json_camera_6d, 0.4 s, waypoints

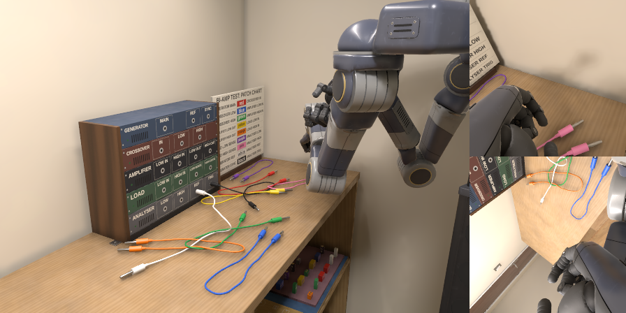R 177 -131 881, -69 -22 -69, -41 91 12, 12, tips 17 28 107, 17 66 108, 6 44 75, -10 40 66, -21 39 60. L 324 -7 1384, 43 82 38, 31 27 -91, 11, tips 17 -28 107, 18 -66 108, 6 -43 74, -10 -40 66, -21 -39 59. Base. Camera 1311, -1 -96 -28
{"right": {"position": [0.177, -0.131, 0.881], "rotation": [-0.596, -0.362, 0.717, -0.407, 0.906, 0.119], "gripper": 0.012, "thumb": [0.017, 0.028, 0.107], "index": [0.017, 0.066, 0.108], "middle": [0.006, 0.044, 0.075], "ring": [-0.010, 0.040, 0.066], "little": [-0.021, 0.039, 0.060]}, "left": {"position": [0.324, -0.007, 1.384], "rotation": [0.852, -0.505, 0.136, 0.305, 0.268, -0.914], "gripper": 0.011, "thumb": [0.017, -0.028, 0.107], "index": [0.018, -0.066, 0.108], "middle": [0.006, -0.043, 0.074], "ring": [-0.010, -0.040, 0.066], "little": [-0.021, -0.039, 0.059]}, "base": [0.000, 0.000, 0.000]}

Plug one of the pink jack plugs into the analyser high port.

{"right": {"position": [0.177, -0.131, 0.881], "rotation": [-0.596, -0.362, 0.717, -0.407, 0.906, 0.119], "gripper": 0.012, "thumb": [0.017, 0.028, 0.107], "index": [0.017, 0.066, 0.108], "middle": [0.006, 0.044, 0.075], "ring": [-0.010, 0.040, 0.066], "little": [-0.021, 0.039, 0.060]}, "left": {"position": [0.370, 0.086, 1.426], "rotation": [0.858, -0.500, 0.115, 0.282, 0.272, -0.920], "gripper": 0.011, "thumb": [0.017, -0.028, 0.107], "index": [0.017, -0.066, 0.108], "middle": [0.006, -0.043, 0.074], "ring": [-0.010, -0.040, 0.066], "little": [-0.021, -0.039, 0.059]}, "base": [0.000, 0.000, 0.000]}
